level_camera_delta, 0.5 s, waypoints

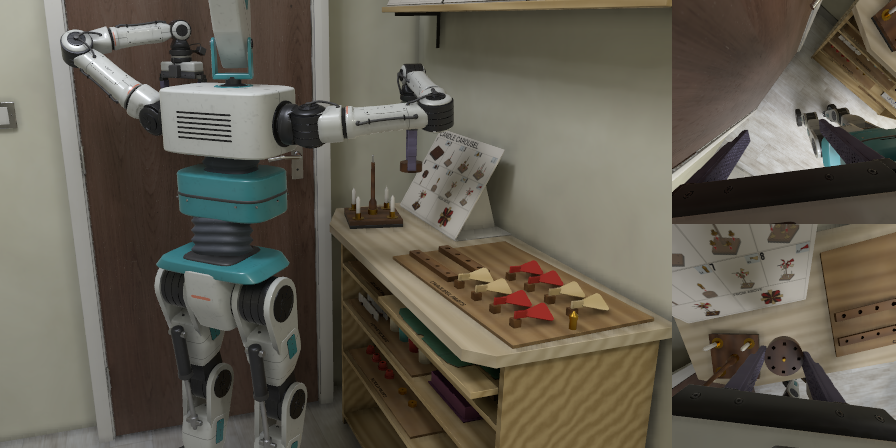R 217 420 1998, 0 100 -1, -4 -1 -100, 65. L -472 294 2156, 0 100 0, 89 0 -46, 128. Base. Camera 1492, 0 29 96, 100 1 0

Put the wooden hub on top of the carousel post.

R423465625501497500490 L500500500500500500500
